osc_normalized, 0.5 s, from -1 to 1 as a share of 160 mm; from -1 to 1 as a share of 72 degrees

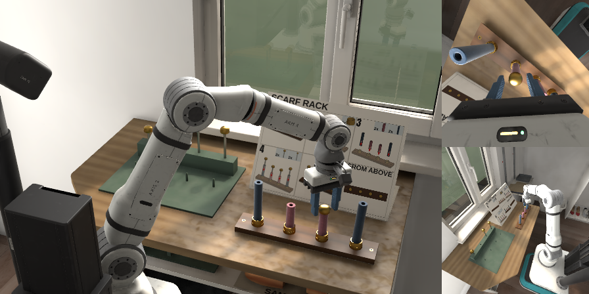R 397 -417 121, 1 0 -100, -67 74 -1, 48. Base. Camera -860 -609 1038, 81 31 -51, 35 -94 -1

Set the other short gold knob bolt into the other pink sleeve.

[0.072, 0.239, 0.408, 0.000, -0.001, -0.036, 0.00, 0.000, 0.000, 0.000]
